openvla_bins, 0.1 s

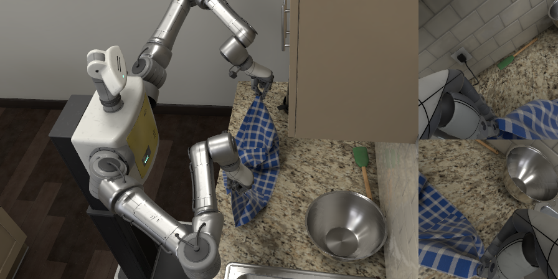R 81 163 1476, -31 56 77, 92 37 11, 0, tips 17 40 135, 18 56 136, 7 48 68, -11 46 60. L 205 -172 1680, 8 66 74, -99 -1 12, 0, tips 17 -41 136, 22 -55 136, 7 -48 68, -11 -47 60. Camera 1409, -13 -66 -74

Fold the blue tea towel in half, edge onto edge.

123 126 112 129 124 132 0 128 128 128 128 128 128 128 128 128 128 128 128 120 118 122 128 128 128 1 128 128 128 128 128 128 128 128 128 128 128 128
